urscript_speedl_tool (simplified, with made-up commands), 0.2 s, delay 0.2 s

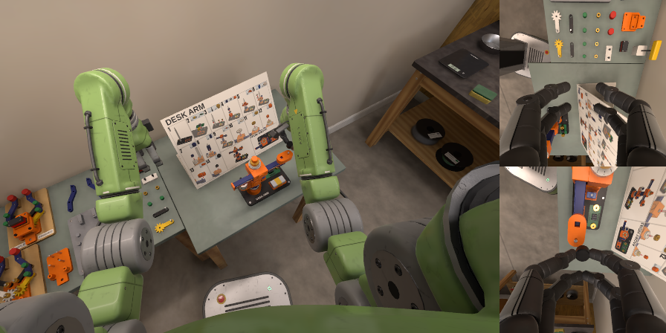R 141 623 445, 11 99 10, -62 -1 79, 15, tips 19 -15 146, 18 16 146, -18 5 142, -18 -7 143. L -289 597 368, 0 100 1, -49 0 87, 37, tips 19 27 146, 18 -26 146, -18 -26 146, -18 26 146. Base. Camera 871, 0 87 49, 100 0 0

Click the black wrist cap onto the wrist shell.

right: speedl(in_tool([0.000, -0.002, 0.000, 0.02, 0.02, 0.01]), a=5)
right: rq_move(254)
right: set_thumb([0.000, -0.036, 0.020])
right: set_index([0.000, 0.047, 0.027])
right: set_middle([0.000, 0.043, 0.026])
right: set_ring([0.000, -0.047, 0.024])
left: speedl(in_tool([-0.003, 0.004, 0.002, 0.00, 0.00, 0.00]), a=5)
left: rq_move(179)
left: set_thumb([0.000, 0.000, 0.000])
left: set_index([0.000, 0.000, 0.000])
left: set_middle([0.000, 0.000, 0.000])
left: set_ring([0.000, 0.000, 0.000])
set_base([0.000, 0.000, 0.00])
